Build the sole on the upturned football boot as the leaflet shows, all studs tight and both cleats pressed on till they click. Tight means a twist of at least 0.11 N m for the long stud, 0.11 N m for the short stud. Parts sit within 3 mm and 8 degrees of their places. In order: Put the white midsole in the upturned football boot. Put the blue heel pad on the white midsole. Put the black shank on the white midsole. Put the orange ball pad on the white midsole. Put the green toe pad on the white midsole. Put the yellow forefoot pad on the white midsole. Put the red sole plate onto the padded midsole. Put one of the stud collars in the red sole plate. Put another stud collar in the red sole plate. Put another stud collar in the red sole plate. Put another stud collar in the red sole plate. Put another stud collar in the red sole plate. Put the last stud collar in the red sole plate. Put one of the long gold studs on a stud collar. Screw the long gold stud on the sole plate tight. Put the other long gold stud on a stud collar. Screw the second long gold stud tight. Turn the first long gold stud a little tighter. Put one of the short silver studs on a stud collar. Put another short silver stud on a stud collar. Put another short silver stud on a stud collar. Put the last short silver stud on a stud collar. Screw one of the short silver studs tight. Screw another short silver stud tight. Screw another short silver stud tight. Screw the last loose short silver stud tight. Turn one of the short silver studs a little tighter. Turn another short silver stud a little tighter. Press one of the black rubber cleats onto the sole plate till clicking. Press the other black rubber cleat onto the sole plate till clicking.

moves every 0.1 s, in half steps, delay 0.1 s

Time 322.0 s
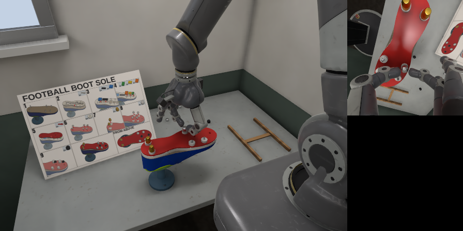C537 R509620393500600500436500577020t500476658i530599675m500520661r470598675e551474346

Ri500515490r500518488
Ri500515489r500513490
Rt500501500i500511491r500509493
Ri500508494r500506495
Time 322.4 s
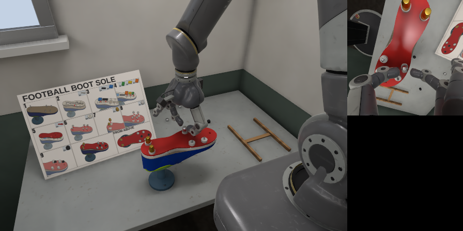C537 R509620393500600500436500576024t500475658i530617664m500522660r470618662e551474346

hold
Ri500502498
Rr500501499
R500494503
R499480511
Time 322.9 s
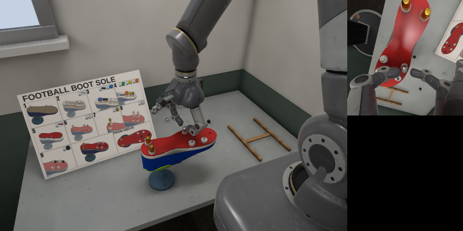C537 R509620393500600500436500576023t500476658i530624657m500522660r470624657e551474346

R497472530500510500500
R490472560500530500500
R483482585500546500500
R478496595500556500500
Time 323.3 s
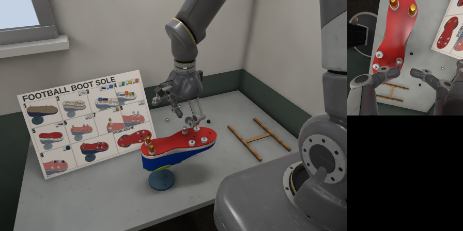C537 R508614400500600500444500583023t500476658i530624657m500522660r470624657e552474346

R478508595500558500500
R481520592500558500500
R483536588500560500500
R483548583503560500500
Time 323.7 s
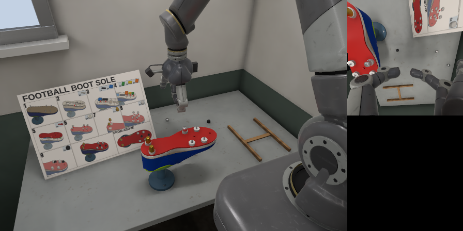C537 R503616420500600499484501599023t500476658i530624657m500522660r470624657e545482359

R483558577503558500500
R485566573503558500500
R486572572503558500500
R486572569503558500500
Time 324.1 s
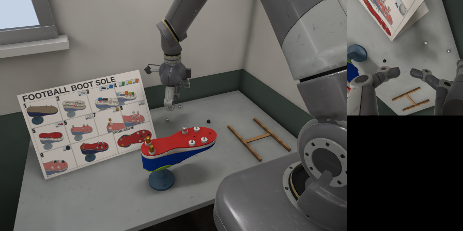C537 R500628438501600498530501595023t500476658i530624657m500522660r470624657e536496372

R487574566504560502500
R487576563504560502500
R487572557503554500500
R491560546503544500500
